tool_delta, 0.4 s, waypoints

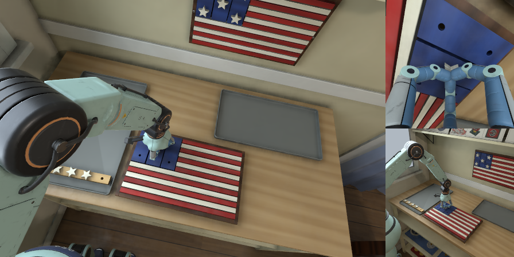R -49 775 316, 1 100 2, 26 -2 96, 0, tips 0 -6 128, 8 5 128, -7 5 128. Base. Camera 1647, 9 88 46, 99 -10 0

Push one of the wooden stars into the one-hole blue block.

R502499524503501499500t500502501i493496498m506495498 B500500500
